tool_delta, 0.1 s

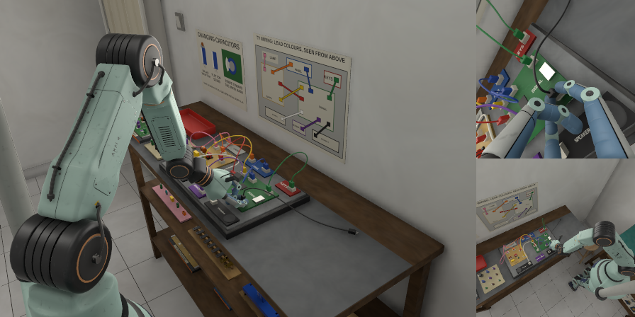R -44 701 995, 61 74 28, -56 65 -51, 19, tips 0 27 100, 14 -1 145, -11 -4 143. Base. Camera 758, -4 49 87, 100 8 0

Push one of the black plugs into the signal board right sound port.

R500500502500500500508t500501501i505505501m494505500 B500500500
